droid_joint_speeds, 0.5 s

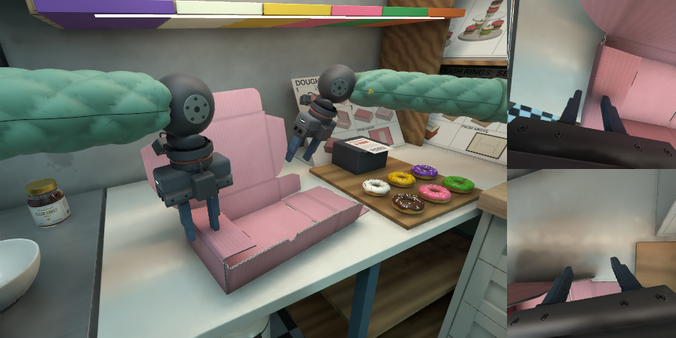R joints 80 62 -75 114 -96 73 -133, 766 -289 84, 31 27 -91, 11 -96 -25, 66. L joints 102 38 -98 122 97 -83 86, 619 54 81, 0 -1 -100, 5 -100 1, 34. Torso joints 565. Base. Camera 246 169 354, 78 -47 -40, -53 -85 -4

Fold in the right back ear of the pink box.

[-0.07, -0.01, -0.09, 0.00, -0.10, -0.13, -0.01, 0.40, 0.00, 0.00, 0.00, 0.00, 0.00, 0.00, 0.00, 0.69, -0.003, 0.000, 0.000, 0.000]
